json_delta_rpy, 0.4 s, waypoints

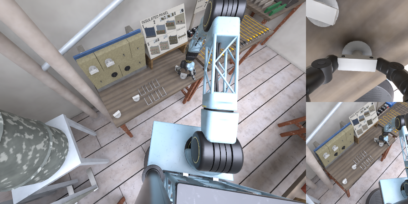R 762 29 47, 0 0 -100, -11 -99 0, 53, tips 0 -40 175, 30 101 174, 0 37 178, -30 103 173. Base. Camera 1 212 1014, 41 6 -91, 14 -99 0

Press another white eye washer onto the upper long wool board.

{"arm": {"position": {"x": -11.6, "y": 30.4, "z": 62.2}, "rotation": {"roll": 5.4, "pitch": -7.6, "yaw": 4.4}, "grip": 0.26, "thumb": {"thumb_x": 0.0, "thumb_y": 22.1, "thumb_z": -5.6}, "index": {"index_x": 0.0, "index_y": -2.5, "index_z": 1.4}, "middle": {"middle_x": 0.0, "middle_y": -33.0, "middle_z": -9.9}, "ring": {"ring_x": 0.0, "ring_y": 5.0, "ring_z": -3.7}}, "base": {"forward": 0.1, "left": 0.0, "turn_left": 0.0}}
